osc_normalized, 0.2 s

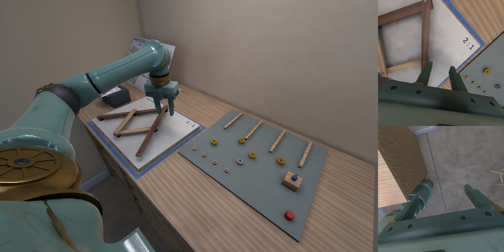R 380 -469 1098, 0 0 -100, 0 -100 0, 110. L 468 478 964, 4 -1 -100, 47 -88 3, 42. Base. Camera 159 59 1309, 56 53 -63, 69 -73 0

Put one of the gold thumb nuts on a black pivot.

[0.000, 0.000, 0.000, 0.000, 0.000, 0.000, -1.00, 0.103, -0.245, -0.014, 0.010, 0.009, -0.143, 0.24, 0.000, 0.000, 0.000]
